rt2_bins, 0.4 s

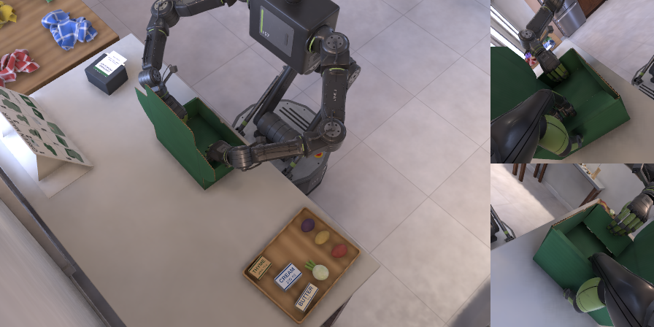R 501 -104 797, 2 0 -100, -12 99 0, 3, tips 17 38 123, 20 56 124, 5 55 123, -12 51 120, -27 56 108. L 518 163 859, 0 -6 -100, 6 100 -6, 36, tips 15 -24 124, 20 -71 125, 4 -80 125, -13 -75 122, -27 -77 109. Base. Camera 1148 893 2506, -36 -35 -87, -72 70 1

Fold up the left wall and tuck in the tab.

0 128 128 128 128 128 128 255 128 128 128 128 128 128 128 128 128 128 128 128 128 128 128 128 128 128 128 128 128 153 129 131 128 127 126 128 128 126 128 128 128 128 128 128 128 128 128 128
